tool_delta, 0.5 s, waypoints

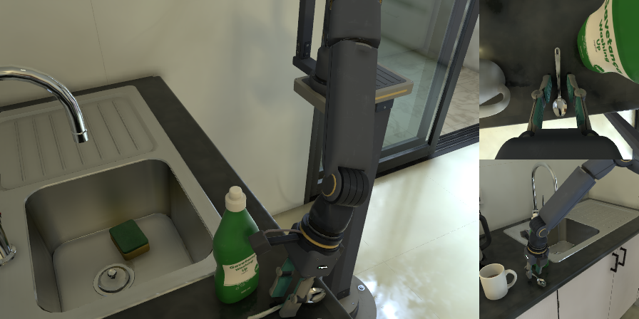R 69 597 430, -32 94 -11, -33 0 94, 29. Camera 1473, 0 59 80, 100 1 0

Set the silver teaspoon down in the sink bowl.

R500500504500500501471
